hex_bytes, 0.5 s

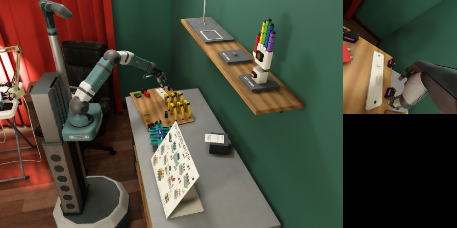R -45 1133 1955, 35 93 -11, 31 0 95, 34, tips 15 13 124, 15 81 126, 6 43 74. Base. Camera 1258, 0 58 81, 100 0 0

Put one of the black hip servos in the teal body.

8C5BE28A872B53F478A56800800800800800800800800800800800800
